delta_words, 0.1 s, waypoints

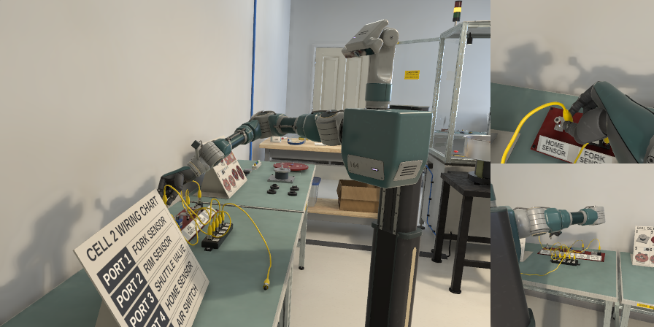R -246 362 1233, -16 75 -64, -97 1 25, 1, tips 15 36 124, 16 59 125, 6 45 63, -10 43 56, -22 41 51. Base. Camera 535, 1 18 98, 100 -3 0

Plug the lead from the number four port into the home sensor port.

R left 16 down 33 near 4 tipnear 5 cw 11 tipleft 2 close 1t506536481i507466480m500500500r500500499l500500500 B500500500
